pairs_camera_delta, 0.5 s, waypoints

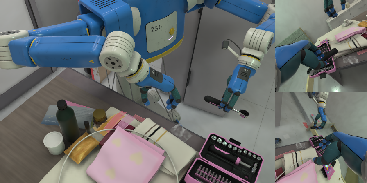R 59 31 759, 0 67 75, 100 4 -3, 47, tips 15 16 124, 22 78 125, 4 78 125. L 279 40 864, -24 74 64, 31 -56 77, 13, tips 16 -33 124, 21 -61 125, 4 -61 126. Base. Camera 837, 0 -66 -75

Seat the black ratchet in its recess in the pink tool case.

R: position x=+0 y=+0 z=+0 grip=-1 thumb thumb_x=+0 thumb_y=+0 thumb_z=+0 index index_x=+0 index_y=+1 index_z=+0 middle middle_x=+0 middle_y=+0 middle_z=+0 | L: position x=+0 y=+0 z=+0 grip=-13 thumb thumb_x=+3 thumb_y=-31 thumb_z=-13 index index_x=-1 index_y=+19 index_z=-8 middle middle_x=+0 middle_y=+12 middle_z=-5 | base forward=+33 left=+14 turn_left=-3.4
